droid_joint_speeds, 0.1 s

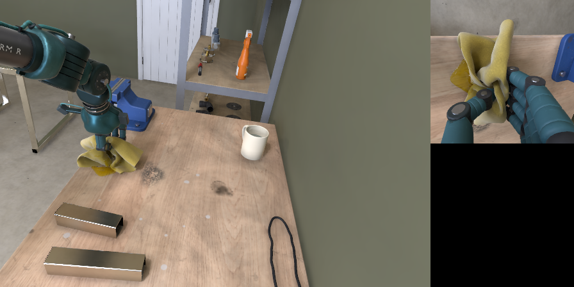R joints 21 32 92 -9 36 -16, 661 -203 68, 34 1 -94, 94 3 34, 0, tips 0 -14 144, 35 -4 144, 12 3 148, -12 2 147, -35 -4 144. Camera 10 -494 552, 83 -1 -56, 7 -99 13

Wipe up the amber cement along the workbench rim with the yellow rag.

[0.13, -0.29, 0.09, -0.09, 0.21, -0.04, 1.00, 0.000, 0.000, 0.000, 0.000, 0.000, 0.000, 0.000, 0.000, 0.000, 0.000, 0.000, 0.000, 0.000, 0.000, 0.000]
